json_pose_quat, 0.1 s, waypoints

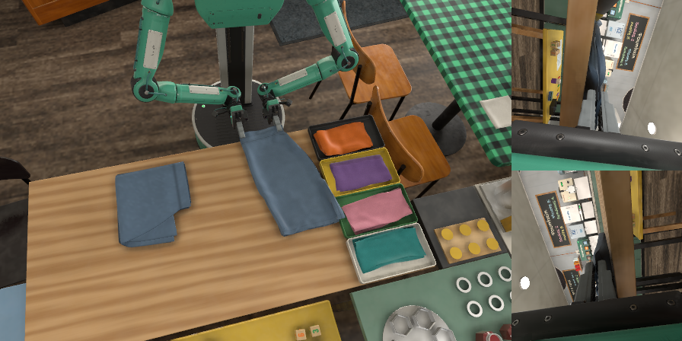R 469 -34 22, 99 10 2, 2 0 -100, 5. L 452 126 17, 99 11 9, -9 -1 100, 5. Base. Camera 1190 -121 1293, -40 9 -91, 14 99 3
{"right": {"position": [0.469, -0.034, 0.022], "rotation": [0.530, -0.521, 0.469, -0.477], "gripper": 0.005}, "left": {"position": [0.452, 0.126, 0.017], "rotation": [0.492, 0.452, 0.503, 0.548], "gripper": 0.005}, "base": [0.000, 0.000, 0.000]}

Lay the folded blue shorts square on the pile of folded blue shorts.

{"right": {"position": [0.473, -0.035, 0.037], "rotation": [0.509, -0.542, 0.489, -0.457], "gripper": 0.003}, "left": {"position": [0.457, 0.126, 0.032], "rotation": [0.466, 0.479, 0.534, 0.518], "gripper": 0.003}, "base": [0.000, -0.001, 0.001]}
